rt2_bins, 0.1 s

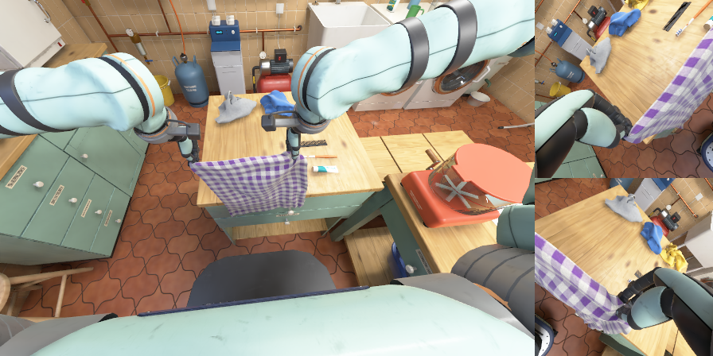R 355 -96 1092, -31 2 -95, 95 -5 -31, 0, tips 9 41 101, 18 45 104, 2 47 106. L 356 135 1093, -31 2 -95, -95 8 31, 0, tips 12 -49 98, 17 -36 101, 3 -43 104. Base. Head -6 54. Camera 97 -7 1422, 53 -6 -85, -10 -100 1

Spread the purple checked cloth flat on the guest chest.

0 128 128 128 128 128 128 255 128 128 128 128 128 128 128 128 128 128 128 128 128 128 128 255 128 128 128 128 128 128 128 128 128 128 128 128 128 128
